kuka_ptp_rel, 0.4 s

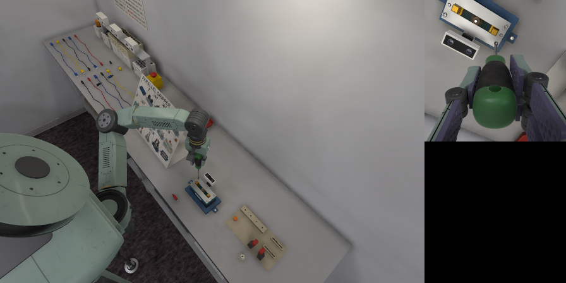R joints -57 109 62 114 60 106 90, 600 -35 233, 0 0 -100, -40 92 0, 30. Torso joints 612. Base. Camera 232 -424 1094, 45 39 -81, 68 -73 3

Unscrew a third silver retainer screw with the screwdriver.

PTP_REL {A1 -0.13, A2 -0.90, A3 0.56, A4 0.95, A5 0.93, A6 -0.63, A7 11.69}
GRIP(0.4)
